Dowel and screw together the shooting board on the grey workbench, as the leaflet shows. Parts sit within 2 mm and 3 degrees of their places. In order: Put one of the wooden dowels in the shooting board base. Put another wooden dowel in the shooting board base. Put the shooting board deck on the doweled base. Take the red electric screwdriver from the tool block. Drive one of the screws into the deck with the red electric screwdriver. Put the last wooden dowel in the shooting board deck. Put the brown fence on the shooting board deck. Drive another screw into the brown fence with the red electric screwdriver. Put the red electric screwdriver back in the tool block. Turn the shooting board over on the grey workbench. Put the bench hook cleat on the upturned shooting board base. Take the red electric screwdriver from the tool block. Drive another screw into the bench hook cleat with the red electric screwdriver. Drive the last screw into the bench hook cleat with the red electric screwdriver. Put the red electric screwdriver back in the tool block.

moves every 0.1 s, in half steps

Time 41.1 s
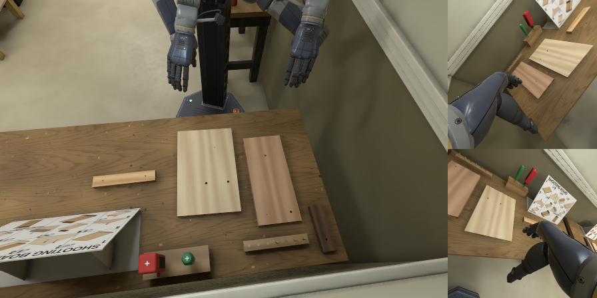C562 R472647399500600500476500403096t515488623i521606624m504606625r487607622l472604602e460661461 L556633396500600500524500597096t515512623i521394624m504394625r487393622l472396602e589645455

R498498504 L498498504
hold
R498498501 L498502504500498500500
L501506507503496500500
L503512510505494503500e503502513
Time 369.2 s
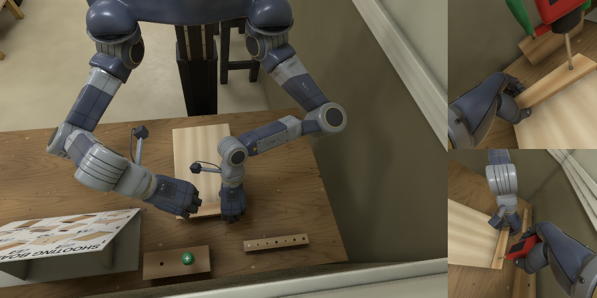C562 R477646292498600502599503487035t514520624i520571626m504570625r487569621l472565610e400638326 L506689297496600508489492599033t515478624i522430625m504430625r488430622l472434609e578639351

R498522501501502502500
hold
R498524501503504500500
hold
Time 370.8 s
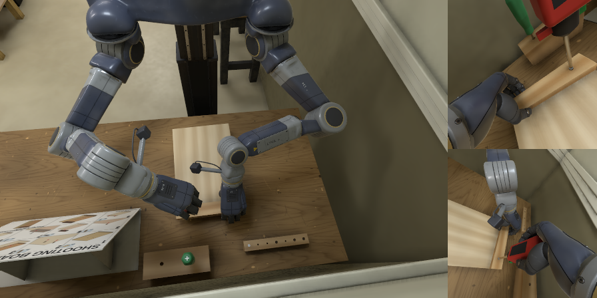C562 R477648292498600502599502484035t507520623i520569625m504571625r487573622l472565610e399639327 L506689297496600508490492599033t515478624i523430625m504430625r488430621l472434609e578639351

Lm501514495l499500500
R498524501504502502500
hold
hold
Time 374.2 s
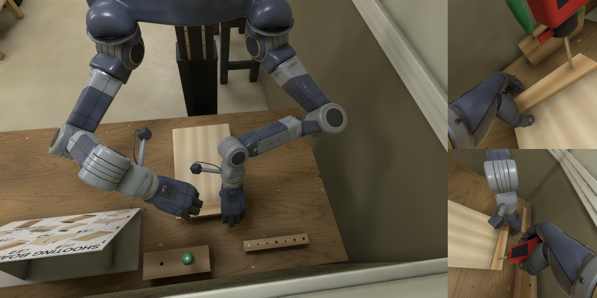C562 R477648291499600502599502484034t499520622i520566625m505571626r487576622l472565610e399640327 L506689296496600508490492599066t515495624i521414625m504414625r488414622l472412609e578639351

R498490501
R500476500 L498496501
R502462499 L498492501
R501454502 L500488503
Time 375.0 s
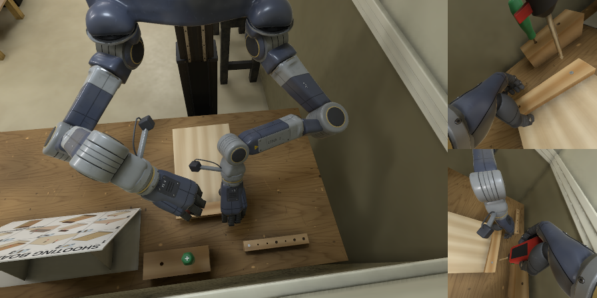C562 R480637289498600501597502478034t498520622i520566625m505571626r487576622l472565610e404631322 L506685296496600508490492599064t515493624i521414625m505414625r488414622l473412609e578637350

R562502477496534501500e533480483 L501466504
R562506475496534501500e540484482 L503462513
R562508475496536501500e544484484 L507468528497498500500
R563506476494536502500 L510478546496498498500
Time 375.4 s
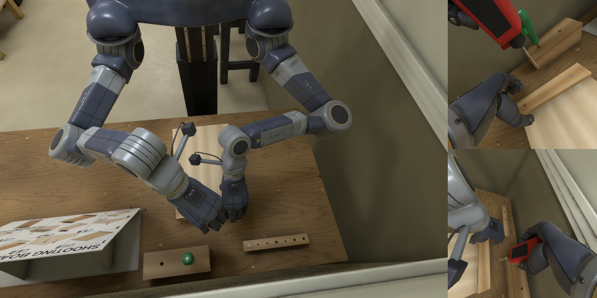C562 R495638283497600499587502451034t498520622i520566625m505571626r487576622l472565610e412627319 L507677299496600507489493599064t515493624i521414625m505414625r488414622l473412609e579635350

R565504478493536501500 L513486557e518494516
R563504476493536501500 L514492558497500497500e518496516
R563506476496536501500 L512492558495498497500e516500516
R563506476496534501500 L512494558e516502516
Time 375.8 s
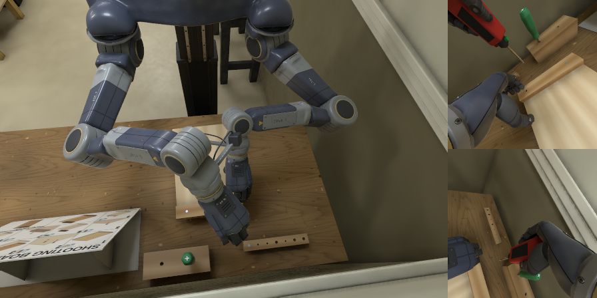C562 R509640277495600497570501429033t498520622i520566625m505571626r487576622l472565610e425622316 L510675311498600503488496599064t515493624i521414625m505414625r488414622l473412609e584634354

R563506476493534501500 L512494555497500497500
R563508476493536501500 L512492555497500497500
R555508478494534502500 L511492551497498497500
R546512483496532501500 L509494545
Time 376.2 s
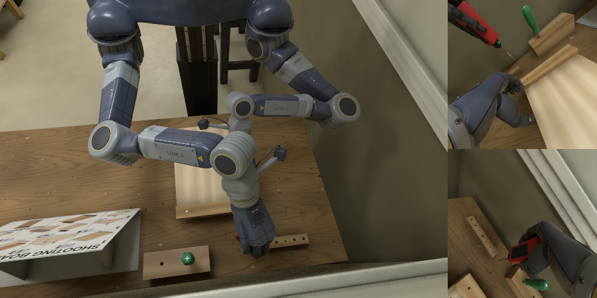C562 R523642271493600495549499413033t498520622i520566625m505571626r487576622l472565610e442618317 L513673322499600501487499599064t515493624i521414625m505414625r488414622l473412609e586635357

R534518488496524501500 L506496539499500498500
R522528492496512501500 L504496533499500498500
R512534495497506500500 L500496526499500498500
R502534499e504512502 L498498517
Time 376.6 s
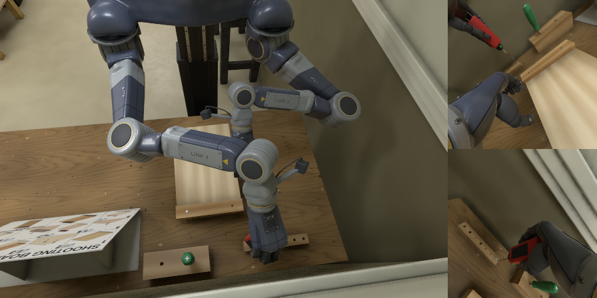C562 R529648269492600494538498408033t498520622i520566625m505571626r487576622l472565610e450619319 L514672329500600500487500599064t515493624i521414625m505414625r488414622l473412609e587636358

R500524503500500500500e498508501 L498498510
R498508504e498504501
hold
hold
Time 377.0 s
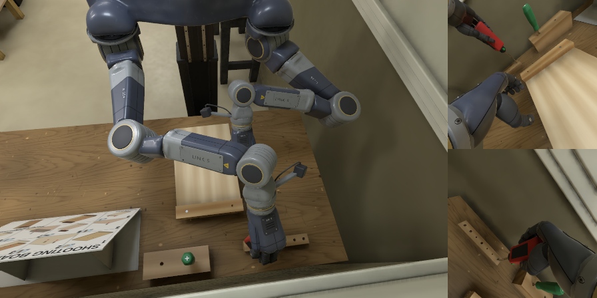C562 R529652269492600494538498408033t498520622i520566625m505571626r487576622l472565610e449620319 L514672330500600500487500599064t515493624i521414625m505414625r488414622l473412609e587635358

L498500504
hold
R497496503
R494496502
hold
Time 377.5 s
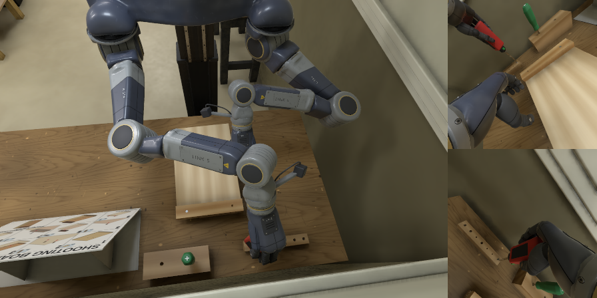C562 R529652269492600494538498408033t498520622i520566625m505571626r487576622l472565610e449620319 L515672330500600500487500599064t515493624i521414625m505414625r488414622l473412609e588635359

R494496502t515545483m500484494r501493499
hold
R497496503
hold
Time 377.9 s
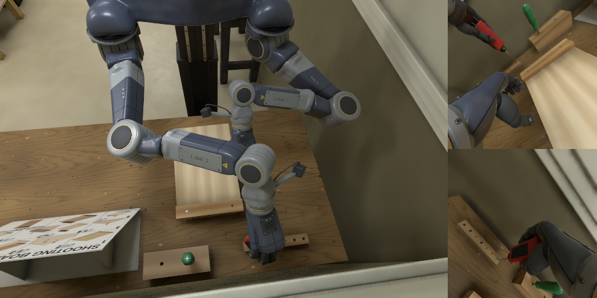C562 R529652269492600494538498408033t498520622i520566625m505571626r488576622l472565610e449620319 L514672330500600500487500599064t515493624i521414625m505414625r488414622l473412609e588635359

R498496504499500496500
R498494507498500494500
hold
R498496504499500498500
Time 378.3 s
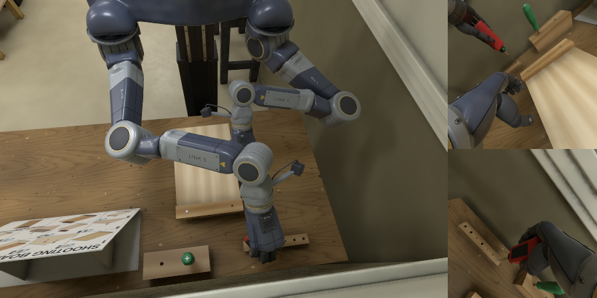C562 R529651269495600493538496408033t498520622i520566625m505571626r488576622l472565610e447621318 L514672330500600500487500599064t515493624i521414625m505414625r488414622l473412609e588635359

hold
hold
R498498501
R498502501
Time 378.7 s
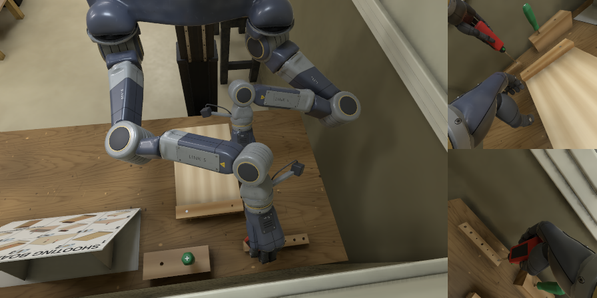C562 R529652269495600493538496408033t498520622i520566625m505571626r488576622l472565610e447621318 L515672330500600500487500599064t515493624i521414625m505414625r488414622l473412609e588635359

R498504501
R497504503
R497502503
R497502500
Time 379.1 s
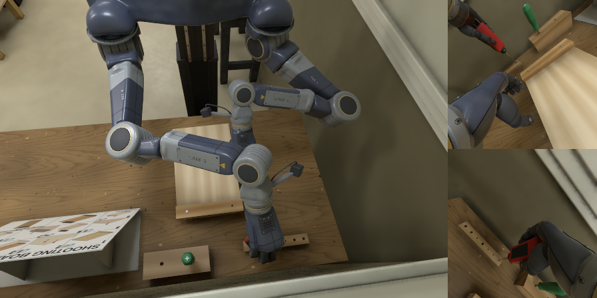C562 R529653269495600493538496408033t498520622i520566625m505571626r488576622l472565610e447622318 L514672330500600500487500599064t515493624i521414625m505414625r488414622l473412609e588635359

hold
R497498503
R497498505
R496498508
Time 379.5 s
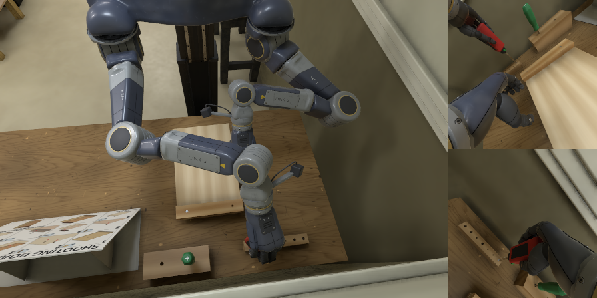C562 R529653269495600493538496408033t498520622i520566625m505571626r488576622l472565610e447622318 L514672330500600500487500599064t515493624i521414625m505414625r488414622l473412609e588635359

R499498506
Rt516546483i500477490
hold
R497500500
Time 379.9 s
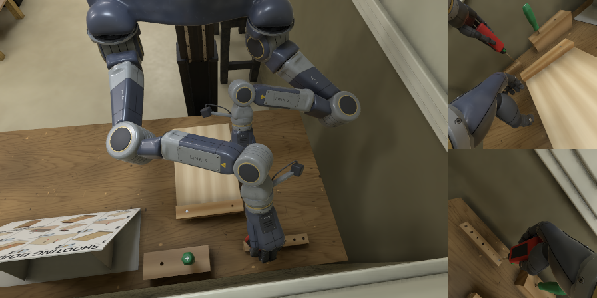C562 R529653269495600493538496408034t499520622i519566625m505571625r488576622l472565610e448622319 L514672330500600500487500599064t515493624i521414625m505414625r488414622l473412609e588635359

R497504500
R497506500
hold
hold
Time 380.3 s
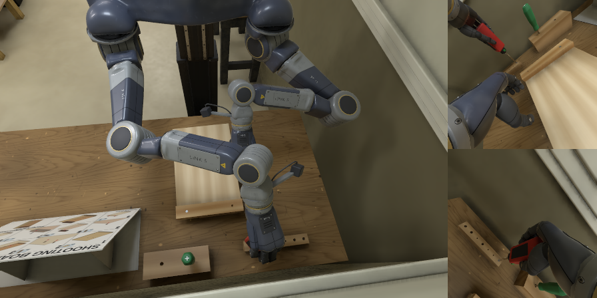C562 R529653269495600493538495408033t498520622i519566624m505571625r488576622l472565610e448622319 L514672331500600500487500599064t515493624i521414625m505414625r488414622l473412609e588635359

R497500503
R497496503
R497486503
R497474503
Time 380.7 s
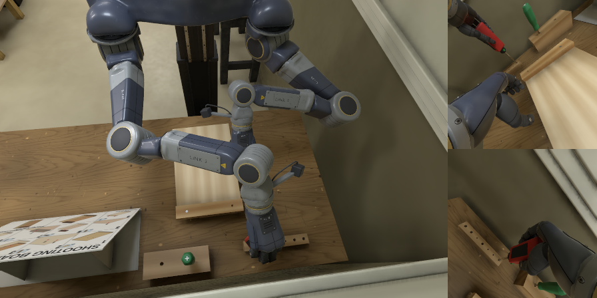C562 R529652269495600494538496408034t499519622i519566624m505571625r488576622l472565610e448622319 L515672330500600500487500599064t515493624i521414625m505414625r488414622l473412609e588635359

R497460503
R497456503
R498454504
R497456505e504472499
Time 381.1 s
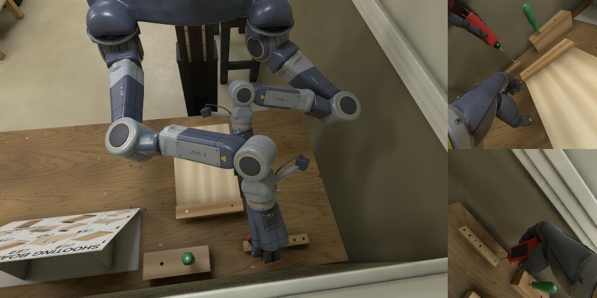C562 R529644269495600493538496408034t500519622i519566624m505571625r488576622l472565610e449618318 L514672330500600500487500599064t515493624i521414625m505414625r488414622l473412609e587635359

R483466511e486480496
R472474516
R476486512
hold
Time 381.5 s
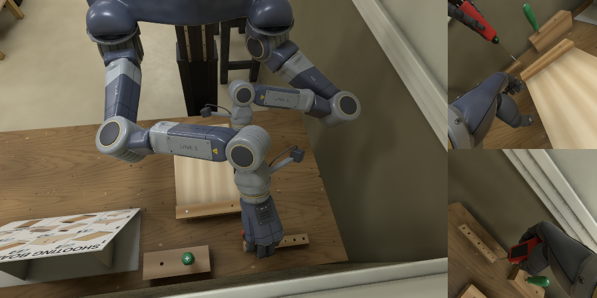C562 R525639271495600493538495408034t500519622i519566624m505571625r488576622l472565610e445615317 L514672330500600500487500599064t515493624i521414625m505414625r488414622l473412609e588635359

hold
Rt513546483r499494499
R500496503
hold
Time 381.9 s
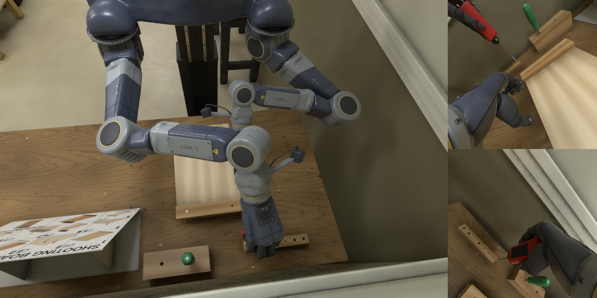C562 R526639271495600493538496408034t499519622i519566624m505571625r487576622l472565610e445615317 L515672330500600500487500599064t515493624i521414625m505414625r488414622l473412609e588635359

R490490510
R481480524
R476470543503500500500
R475466564505500503500
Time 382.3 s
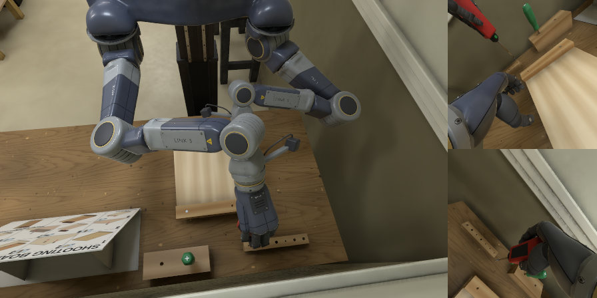C562 R522635278495600495538497408034t499520622i519566624m505571625r487576622l472565610e443615317 L514672330500600500487500599064t515493624i521414625m505414625r488414622l473412609e588635359

R474468576505500503500
R474472576507500502500e485490497
R477486563507500502500e487492497
R483506548505500503500 Le500494497
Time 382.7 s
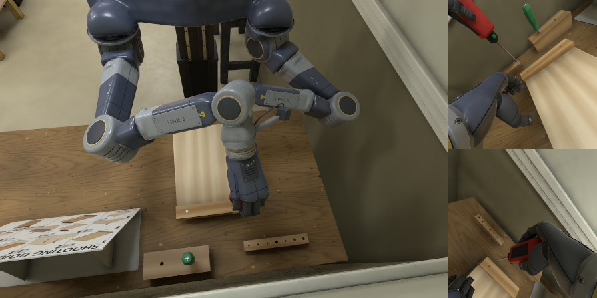C562 R517631292493600498538501408034t499520622i519566624m505571625r487576622l472565610e439613316 L514672331500600500487500599064t515493624i521414625m505414625r488414622l473412609e587636358

R490522532
R496530517
R498524507
R498508504
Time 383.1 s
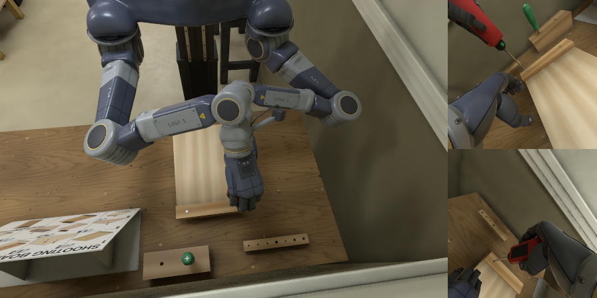C562 R516637295493600499538502408034t499520622i519566624m505571625r487576622l472565610e438617316 L514672330500600500487500599064t515493624i521414625m505414625r488414622l473412609e588635358

hold
hold
hold
R498498501
R498502501
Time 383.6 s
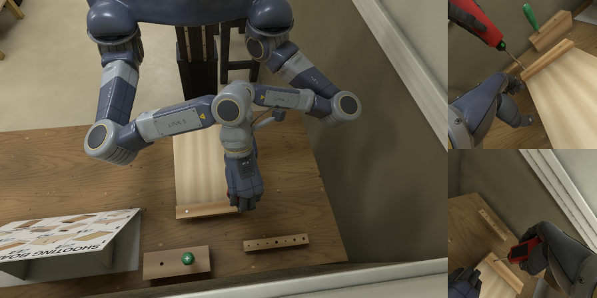C562 R516637295493600500538502408034t499520622i519566624m505571625r487576622l472565610e438617316 L514672330500600500487500599064t515493624i521414625m505414625r488414622l473412609e588635358

R497506503
R496506501
R496506501t513546483m500484494
R497506503
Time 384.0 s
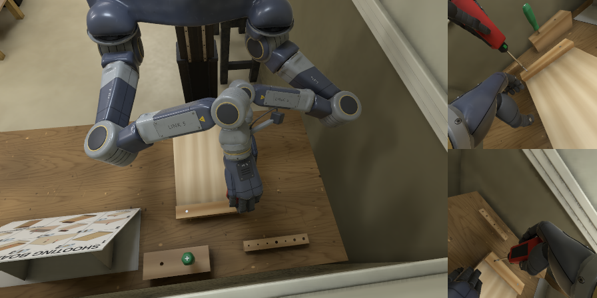C562 R516640295493600500538502408034t498520622i519566624m505571625r487576622l472565610e438619316 L514672330500600500487500599064t515493624i521414625m505414625r488414622l473412609e588635358

R498506504
R498506504
R497508503
R496508501
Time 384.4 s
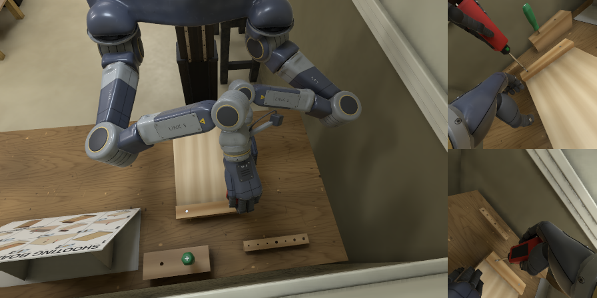C562 R516642295493600500538502408033t498520622i519566624m505571625r487576622l472565610e437620316 L514672330500600500487500599064t515493624i521414625m505414625r488414622l473412609e588635358

R497506503
R497506503
R498506504
R498508501
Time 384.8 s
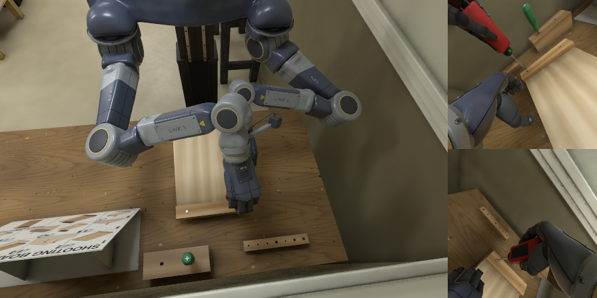C562 R516644295493600500538502408033t498520622i519566624m505571625r487576622l472565610e437621316 L514672330500600500487500599064t515493624i521414625m505414625r488414622l473412609e588635358

R498506501
R500502503
hold
R500498500
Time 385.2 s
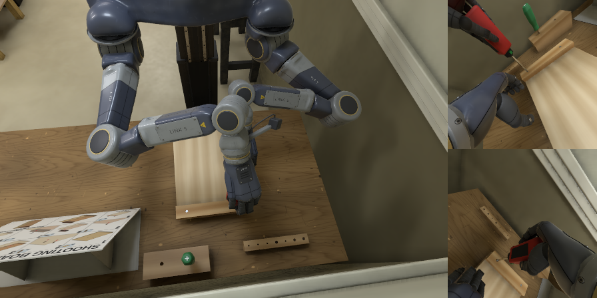C562 R516645295493600500538502408033t498520622i519566624m505571625r487576622l472565610e437622316 L514672330500600500487500599064t515493624i521414625m505414625r488414622l473412609e588635358

R497498500
R494498502
R493498504
R497500505
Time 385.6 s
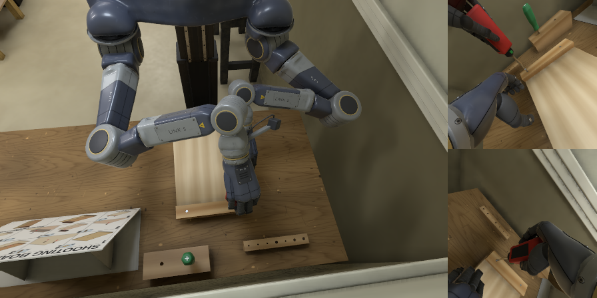C562 R516645295493600499538502408033t498520622i519566624m505571625r487576622l472565610e436622316 L514672330500600500487500599064t515493624i521414625m505414625r488414622l473412609e588635358

hold
hold
R498500501
hold
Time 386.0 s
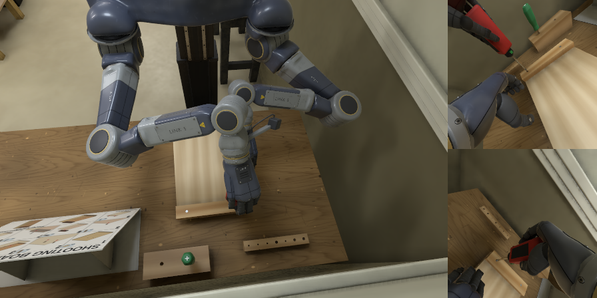C562 R516645295492600499538502408033t497520622i519566624m505571625r487576622l472565610e436623316 L514672330500600500487500599064t515493624i521414625m505414625r488414622l473412609e588635358

R497498503
R498498504
hold
hold
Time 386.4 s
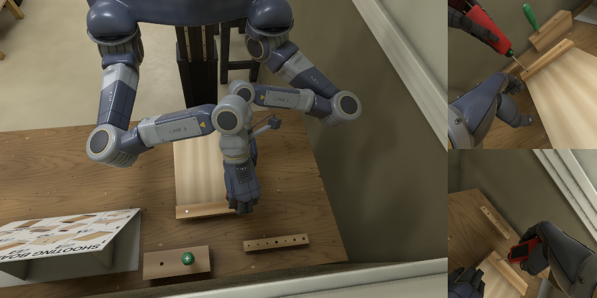C562 R516645295492600499538502408033t497520622i519566624m505571625r487576622l472565610e437623317 L514672330500600500487500599064t515493624i521414625m505414625r488414622l473412609e588635358

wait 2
R497500503
hold
R496498498
R498498494
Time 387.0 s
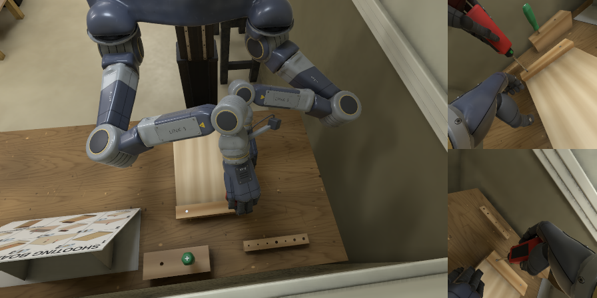C562 R516645295492600500538502408033t497520622i519566624m505571625r487576622l472565610e436623316 L514672330500600500487500599064t515493624i521414625m505414625r488414622l473412609e588635358

R500500497
Rt516545484r501493499
R497502503
R494502502
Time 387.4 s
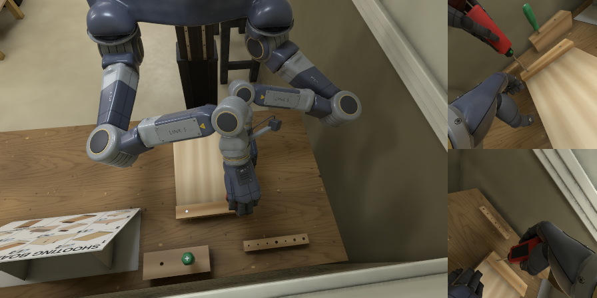C562 R516645295492600500538502408033t498520622i519566624m505571625r487576622l472565610e437623317 L514672331500600500487500599064t515493624i521414625m505414625r488414622l473412609e588635358

R497502503
R501504504
hold
R497504505
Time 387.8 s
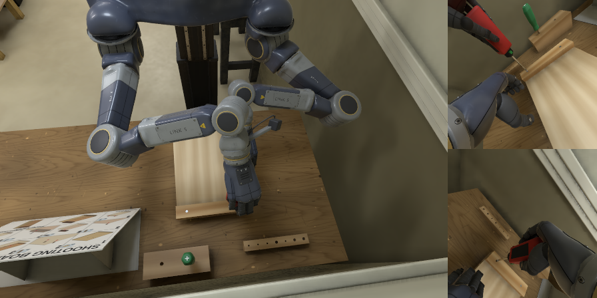C562 R516645295492600499538502408033t498520622i519566624m505571625r487576622l472565610e437623317 L514672330500600500487500599064t515493624i521414625m505414625r488414622l473412609e588635358

hold
R497504505
hold
hold
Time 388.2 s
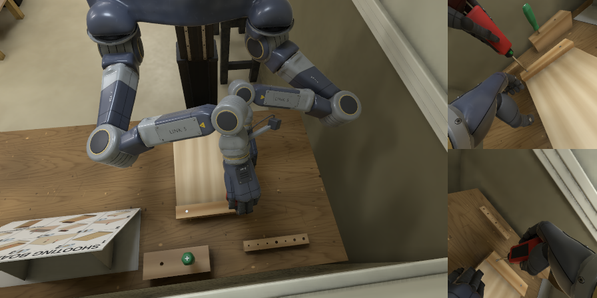C562 R516646295493600499538502408033t498520622i519566624m505570625r487576622l472565610e437623317 L514672330500600500487500599064t515493624i521414625m505414625r488414622l473412609e588635358

hold
hold
hold
hold
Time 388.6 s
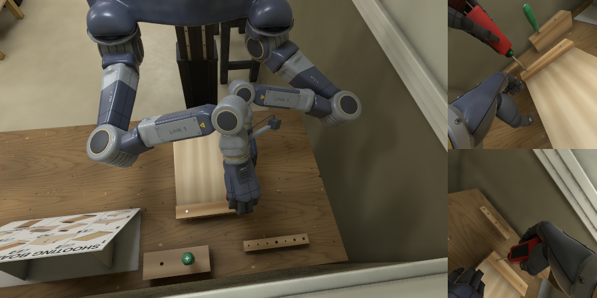C562 R516646295493600499538502408033t498520622i519566624m505570625r487576622l472565610e437623317 L514672330500600500487500599064t515493624i521414625m505414625r488414622l473412609e588635358

R497504503
R497506503
R495508504
hold
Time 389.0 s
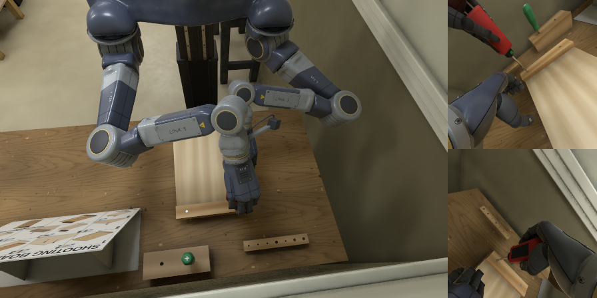C562 R516646295493600499538502408033t498520622i519565624m505570625r487576622l472565610e436623317 L514672331500600500487500599064t515493624i521414625m505414625r488414622l473412609e588635358

R494510502
hold
hold
R498510504t517546484i501477491
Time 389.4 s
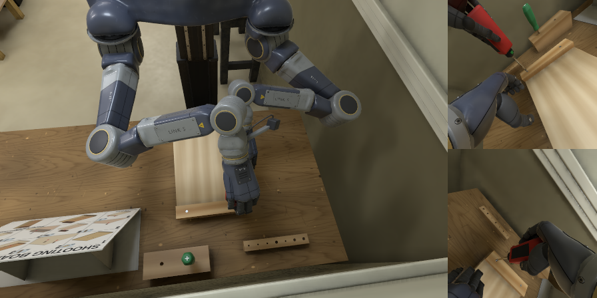C562 R516646295493600499538502408033t497520622i519565624m505570625r487576622l472565610e436623317 L514672331500600500487500599064t515493624i521414625m505414625r488414622l473412609e588635358

hold
hold
hold
Rt518545484i500479492m499483494
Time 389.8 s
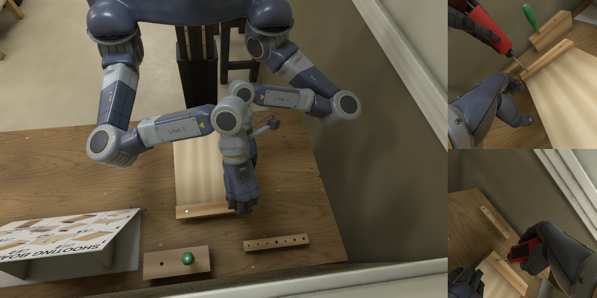C562 R516646295493600499538502408033t497520622i520565624m505570625r488577622l472565610e436623317 L514672331500600500487500599064t515493624i521414625m505414625r488414622l473412609e588635358

hold
hold
hold
hold
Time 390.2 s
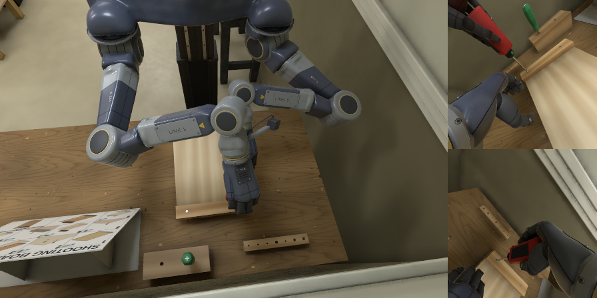C562 R516646295492600499539502408033t498520622i522565624m504571625r488577622l472565610e436623317 L514672331500600500487500599064t515493624i521414625m505414625r488414622l473412609e588635358

Rt518546483i499480492
R497508503
hold
hold
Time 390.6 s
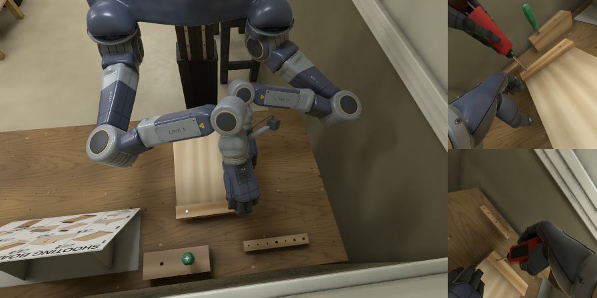C562 R516646295492600499539502408033t498520622i523564624m504571625r488577622l472565610e436623317 L514672331500600500487500599064t515493624i521414625m505414625r488414622l473412609e588635358

hold
hold
hold
Rt519546483m500483493
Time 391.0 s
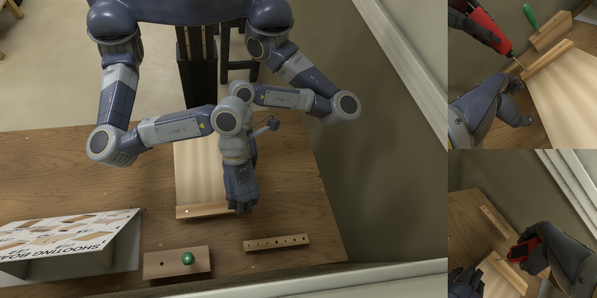C562 R516646295492600499539502408033t498520622i523564624m504571625r488577622l472565610e436623317 L514672331500600500487500599064t515493624i521414625m505414625r488414622l473412609e588635358

hold
hold
hold
hold
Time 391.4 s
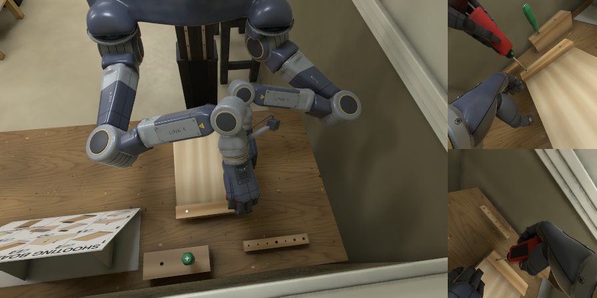C562 R516646295492600499539502408033t499519622i524564624m505570625r488576622l472565610e436623317 L514672331500600500487500599064t515493624i521414625m505414625r488414622l473412609e588635358

hold
hold
hold
hold
